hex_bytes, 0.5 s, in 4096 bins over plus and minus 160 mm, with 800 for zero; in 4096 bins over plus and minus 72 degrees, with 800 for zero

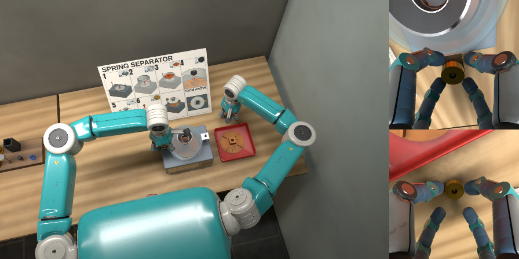R 140 1203 603, 0 100 0, -52 0 85, 36, tips 0 -25 123, 24 0 123, 0 25 123, -24 0 123. L -122 1082 420, 0 100 -1, 71 0 -70, 34, tips 0 24 122, 24 0 123, 0 -24 123, -24 0 123. Base. Camera 1246, -1 92 40, 100 1 0

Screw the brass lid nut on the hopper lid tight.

800800800800800800B628008008008008008008008008008008008007FD7FD7FF804809206BA4800800800800800800800800800800800800800800800
